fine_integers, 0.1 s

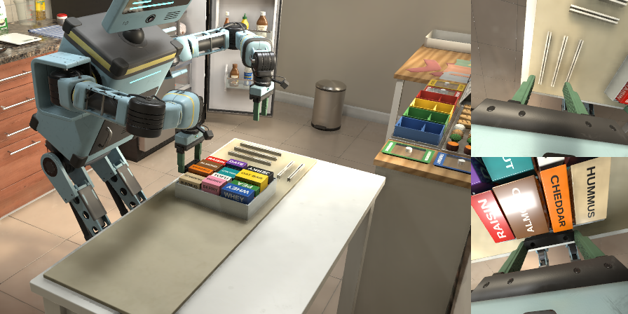R 349 -9 86, 0 0 -100, 0 -100 0, 89. L 434 351 168, 0 0 -100, -1 -100 0, 56. Base. Camera 1202 -1352 876, -41 81 -43, 88 47 5
34931,-862,8589,31376,-48,-59,8901,43389,35120,16823,31396,-133,9,5602,0,0,0

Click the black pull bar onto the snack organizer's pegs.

34792,-897,8089,31356,-45,-20,7838,43365,35123,16783,31396,-132,8,5602,-2,0,0
